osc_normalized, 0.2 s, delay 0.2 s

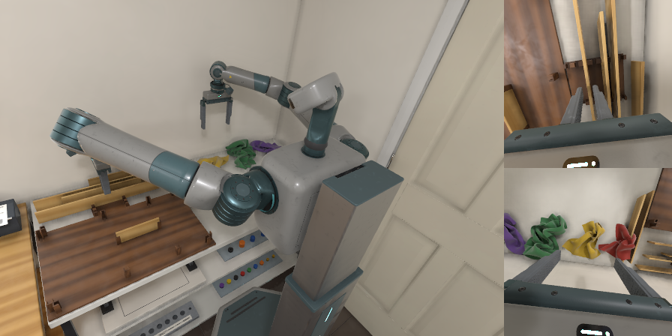R 718 -80 251, 0 0 -100, 0 100 0, 128. L 673 458 73, -1 0 -100, 100 0 -1, 24. Base. Camera -352 576 855, 63 -55 -56, -59 -80 12

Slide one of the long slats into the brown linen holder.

[0.000, 0.000, 0.000, 0.000, 0.000, 0.000, -1.00, 0.001, 0.002, -0.013, 0.000, 0.000, 0.000, 0.63, 0.000, 0.000, 0.000]
